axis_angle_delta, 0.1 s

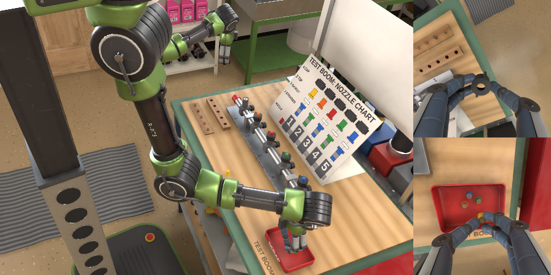R 401 -461 934, -2 -15 -99, -8 -98 15, 3, tips 0 -12 146, 12 10 146, -12 5 145. L 636 321 1044, 0 0 -100, 64 77 1, 22, tips 0 20 144, 12 -20 146, -12 -19 146. Base. Camera -94 -806 1904, 36 61 -70, 88 -48 3

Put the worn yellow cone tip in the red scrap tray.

right position: 0.0 0.0 -1.0; gripper: 0.0; thumb: 0.0 0.4 -0.1; index: 0.0 -0.5 -0.2; middle: 0.0 0.0 0.0
left position: 0.0 0.0 0.0; rotation: -1.00 0.03 -0.03 0.1; gripper: 0.7; thumb: 0.0 -2.3 -1.1; index: 0.0 2.0 -0.8; middle: 0.0 2.2 -1.0
base: 0.0 0.0 0.0
